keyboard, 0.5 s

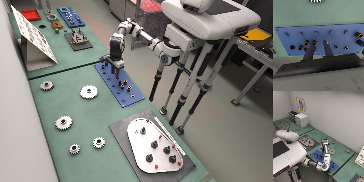R -43 741 840, 1 100 0, -68 1 74, 32. Base. Camera 832, 9 72 69, 99 -13 0

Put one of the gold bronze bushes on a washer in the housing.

> a71 f5 w111 e12
